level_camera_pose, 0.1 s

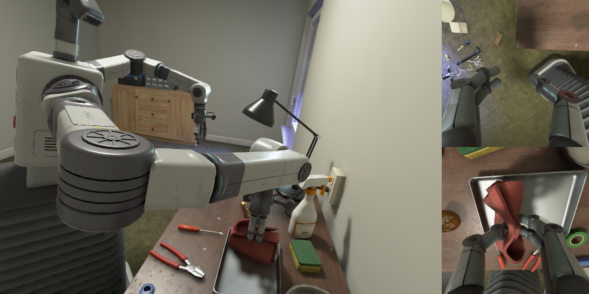R 135 440 521, 0 100 0, -21 0 -98, 8, tips 0 -15 144, 12 10 146, -12 10 147. L -70 385 1128, 7 100 -2, -22 0 -98, 48, tips 0 33 145, 12 -33 147, -12 -32 147. Camera 1297, 3 35 94, 100 -9 0
R534610380500600500479500402008t500500500i500500500m500500500 L483596532507600498478500402048t500500500i500500500m500500500

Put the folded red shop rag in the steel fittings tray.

R533614376501600500479501402000t500529485i500478488m500476487 L482596532507600498478500402048t500501500
